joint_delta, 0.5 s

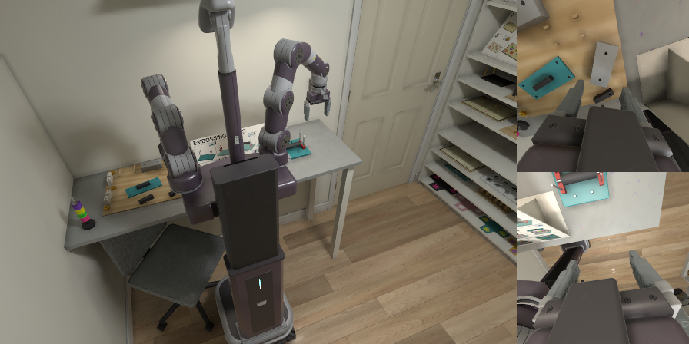R joints 59 11 0 117 0 52 -59, 231 -471 329, 0 0 -100, 0 -100 0, 94. L joints 5 23 33 102 0 22 -35, 405 219 130, -1 0 -100, -51 -86 0, 68. Torso joints 903. Base. Camera -910 193 1094, 73 -23 -65, -34 -94 -5

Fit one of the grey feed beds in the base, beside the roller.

R501500500500500500499500 L486589522439496446498500 B500500500
